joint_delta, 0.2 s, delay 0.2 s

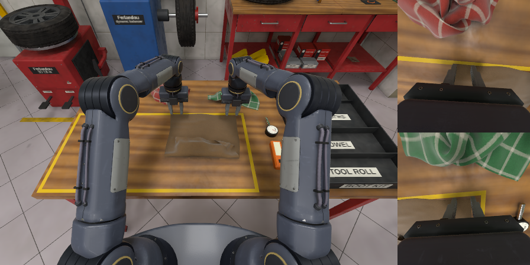R joints -10 55 -4 59 -18 70 15, 620 -145 23, 0 0 -100, 0 -100 0, 33. L joints -16 59 -8 54 -14 71 17, 625 99 26, 0 0 -100, 1 -100 0, 33. Torso joints 429. Base. Head 0 52. Camera 49 0 615, 61 0 -79, 0 -100 0

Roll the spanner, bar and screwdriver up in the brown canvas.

R500500500501500499500500 L501503499505499492501500 B500500500
